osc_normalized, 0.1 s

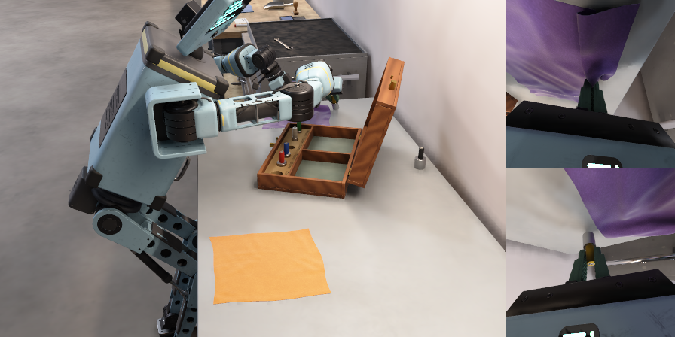R 659 167 64, 48 53 -70, -82 55 -14, 14. L 522 253 24, 46 -20 -87, 40 92 0, 2. Base. Camera -9 -1659 794, 17 87 -47, 98 -21 -4

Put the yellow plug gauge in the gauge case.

[0.005, 0.001, -0.001, 0.000, 0.000, 0.000, 1.00, -0.010, 0.007, 0.001, 0.000, 0.000, 0.000, 0.98, 0.000, 0.000, 0.000]
